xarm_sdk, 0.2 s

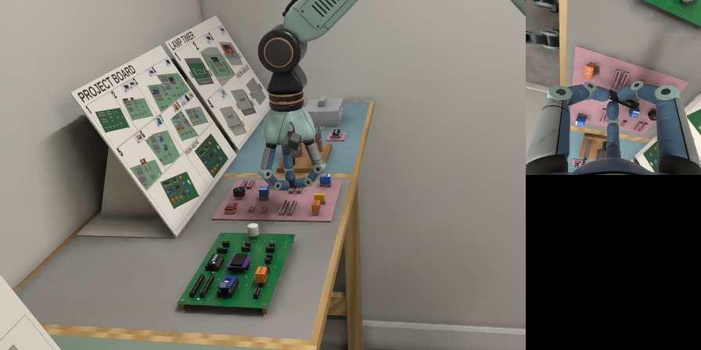R 481 -66 902, 1 -1 -100, 94 -34 1, 14, tips 0 -14 132, 14 7 133, -14 7 133. Camera 397 1049 1354, 11 -93 -36, -99 -9 -8
arm.set_servo_cartesian([481.3, -66.3, 901.8, 179.6, 0.2, 70.1])
arm.set_gripper_position(85)
arm.move_thumb(0.0, -14.3, 131.6)
arm.move_index(13.7, 7.0, 132.6)
arm.move_middle(-13.9, 7.1, 132.6)

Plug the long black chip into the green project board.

arm.set_servo_cartesian([501.8, -17.2, 900.8, 179.7, -0.3, 56.6])
arm.set_gripper_position(0)
arm.move_thumb(0.0, -12.3, 130.2)
arm.move_index(8.7, 4.9, 130.0)
arm.move_middle(-9.0, 4.9, 129.9)
